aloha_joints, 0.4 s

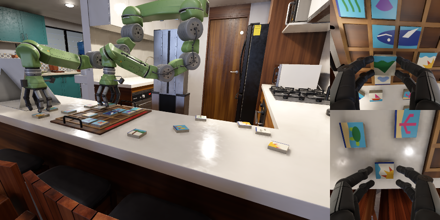R joints 13 42 20 41 134 128 31, 651 -329 1004, 0 0 -100, -1 100 0, 52, tips 18 -34 146, 18 34 146, -18 34 146, -18 -34 146. L joints -42 -2 56 61 122 144 -15, 428 -113 1011, 7 -4 -100, 100 0 7, 47, tips 18 31 146, 18 -32 146, -18 -32 146, -18 31 146. Torso joints 816. Base. Camera 1122 546 1225, -87 -42 -26, -44 90 2
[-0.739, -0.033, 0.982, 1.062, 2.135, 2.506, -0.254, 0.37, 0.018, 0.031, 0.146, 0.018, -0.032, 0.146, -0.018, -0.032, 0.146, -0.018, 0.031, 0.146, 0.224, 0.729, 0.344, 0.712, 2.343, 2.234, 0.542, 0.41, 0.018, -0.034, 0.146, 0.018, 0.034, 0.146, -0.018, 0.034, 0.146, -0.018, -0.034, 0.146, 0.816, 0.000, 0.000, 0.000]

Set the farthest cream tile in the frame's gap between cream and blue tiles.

[-0.745, -0.028, 0.972, 1.069, 2.147, 2.498, -0.240, 0.26, 0.019, 0.023, 0.144, 0.018, -0.019, 0.143, -0.018, -0.019, 0.143, -0.018, 0.019, 0.144, 0.225, 0.730, 0.344, 0.711, 2.344, 2.234, 0.542, 0.41, 0.018, -0.034, 0.146, 0.018, 0.034, 0.146, -0.018, 0.034, 0.146, -0.018, -0.034, 0.146, 0.816, 0.000, 0.000, 0.000]
